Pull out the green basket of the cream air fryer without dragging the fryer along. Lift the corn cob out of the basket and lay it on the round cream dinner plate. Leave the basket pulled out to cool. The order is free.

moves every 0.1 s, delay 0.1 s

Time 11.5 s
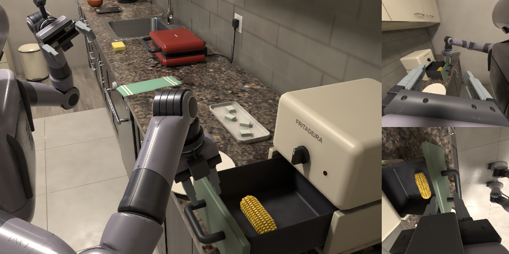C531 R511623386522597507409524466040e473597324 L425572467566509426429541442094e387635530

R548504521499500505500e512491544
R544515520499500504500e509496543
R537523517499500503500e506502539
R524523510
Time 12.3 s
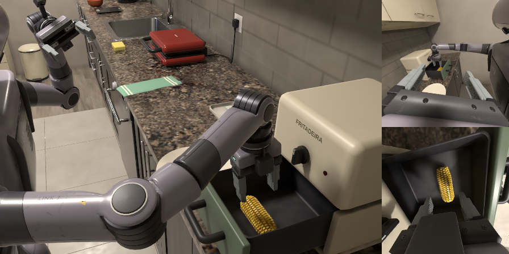C531 R536634397513599505407514466066e478597346 L425571467566509426429541442094e387635530

hold
hold
hold
R500509498497501499500
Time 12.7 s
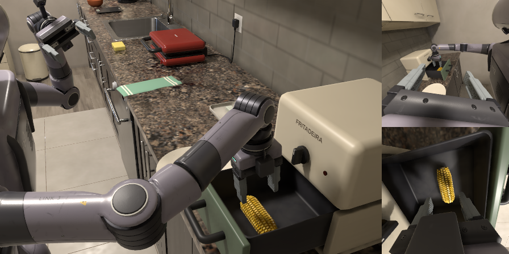C531 R536635397513599505407514466066e478597346 L425571467566509425429541442094e387635530

R501520496495501498500
R503530496496501499500
R505534497497501499500
R504530499
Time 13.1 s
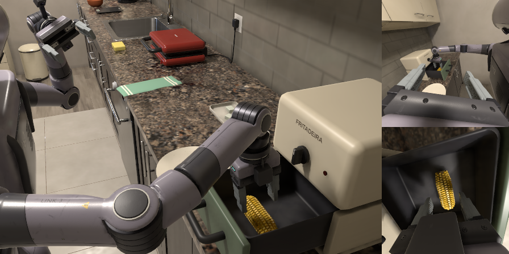C531 R537645395515599499407514467066e478602345 L425571467566509425429541442094e387635530

R503522500500500500471
R502512500500500500500
R501505500
hold
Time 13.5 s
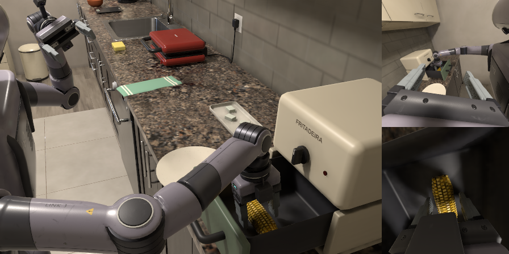C531 R538653395515599498407514466061e478605346 L425571467566509425429541442094e387635530

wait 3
R500500500500500500493
R500500500500500500504
hold
hold
R498490500
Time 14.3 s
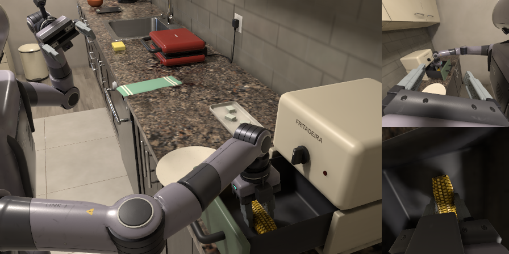C531 R538653395515599498407514466042e478605346 L425571467566509425429541442094e387635530

R496479500
R494464501
R492454501
R492449501
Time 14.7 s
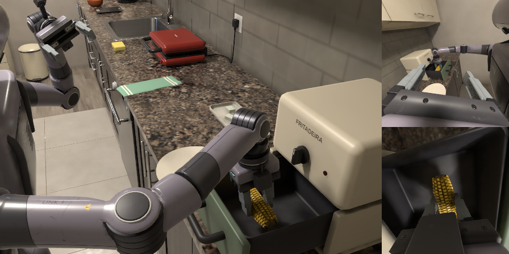C531 R536639395516599498407514466043e478598345 L425571467566509425429541442094e387635530

R492452501
R494462501
R495474501
R498487500
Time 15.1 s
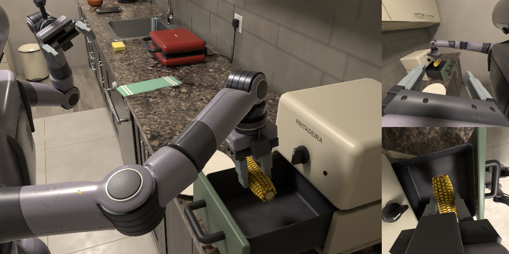C531 R533622396515599498407514467043e477590347 L425571467566509425429541442094e387635530

hold
R500500500
hold
R499500501500499500500
R496500508500498500500
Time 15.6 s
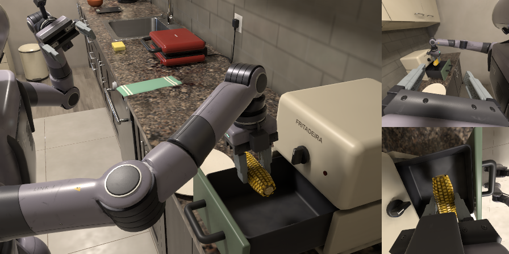C531 R533621396515599498407514466043e477590347 L425571467566509425429541442094e387635530

R492499517500496500500
R486499529500493500500
R480499539500491500500
R477500544500490500500
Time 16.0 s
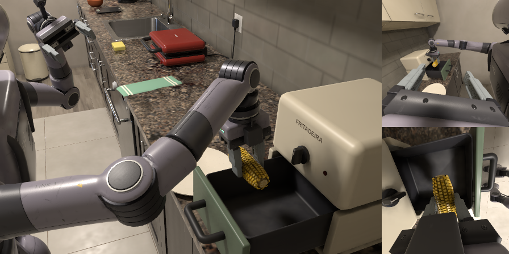C531 R528621405515599499410514459043e477589354 L425571467566509425429541442094e387635530

R477500546500489500500
R477502547500489500500
R476503547500489500500
R476506546500489500500
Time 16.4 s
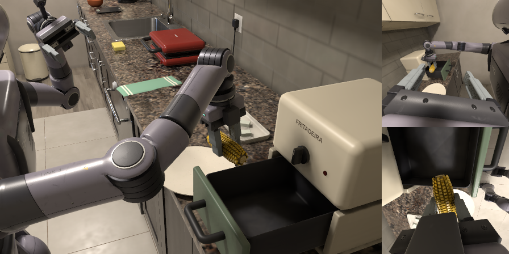C531 R518622426515599502418513444043e475589367 L425571467566509425429541442094e387635530

R477510546501489499500
R478516544501489499500
R480522540500490500500
R485533531500493500500
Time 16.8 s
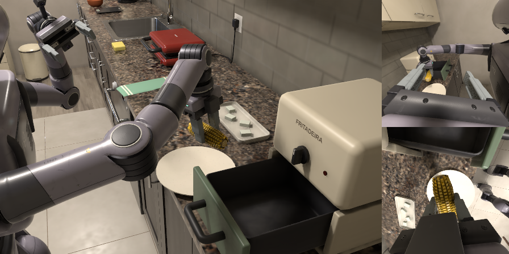C531 R508628446515599505429514431043e471591381 L425571467566509426429541442094e387635530

R490542521500495500500
R496547510
R500548502
R501541499
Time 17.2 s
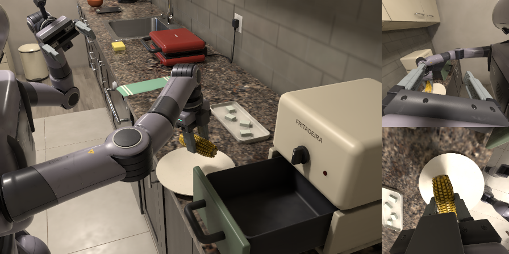C531 R504647454514599505433513427043e471601384 L425571467566509426429541442094e387635530

R500531499
R499522500
R500516500500500500521
R501508500
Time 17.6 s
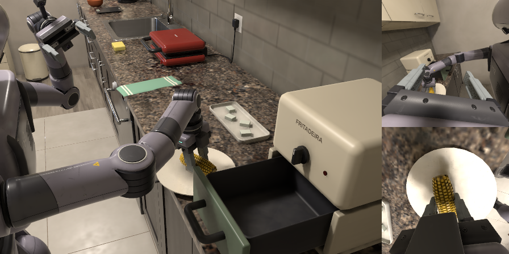C531 R504660454514599505433514427043e471607383 L425571467566509425429541442094e387635530

R500502500
hold
hold
hold
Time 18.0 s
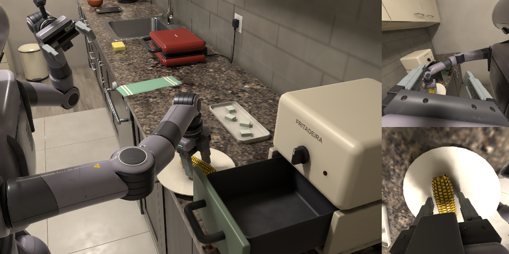C531 R504661454514599505433514427064e471608383 L425571467566509425429541442094e387635530

hold
hold
R499491500
R497480499
R494467497
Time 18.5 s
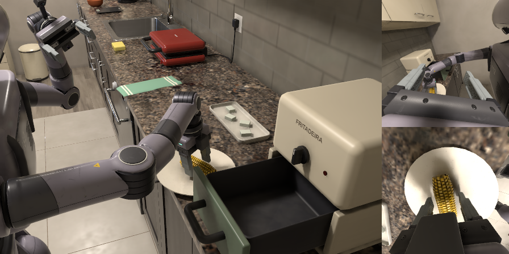C531 R503657454514599506433514427064e471605383 L425571467566509425429541442094e387635530

R491458495500500500522
R487454492e504481492
R485457489500500500530
R489467490
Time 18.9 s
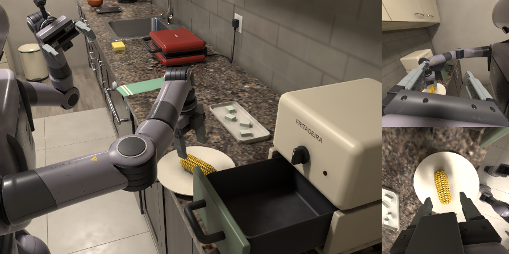C531 R498637450515599506433515427094e473597379 L425571467566509425429541442094e387635529

R492479493
R495489497
hold
hold
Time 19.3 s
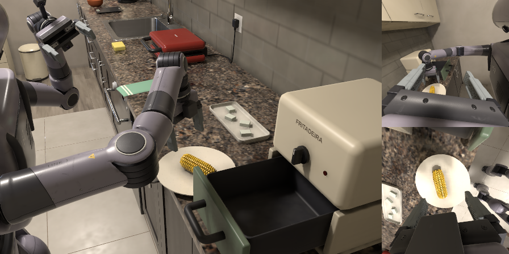C531 R496632449515599506433514427094e473594377 L425571467566509425429541442094e386635529

hold
hold
hold
hold
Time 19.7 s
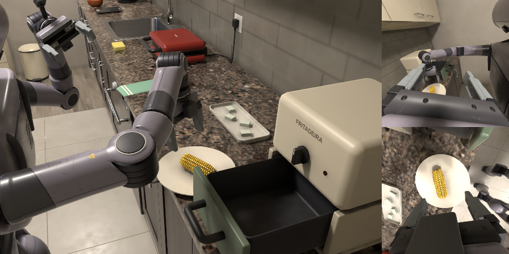C531 R496632449514599506433514427094e473594377 L425571467566509425429541442094e386635529

hold
hold
hold
hold
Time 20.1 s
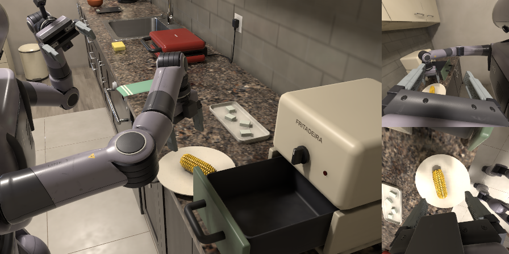C531 R496632449514599506433514427094e473594377 L425571467566509425429541442094e386635529

done
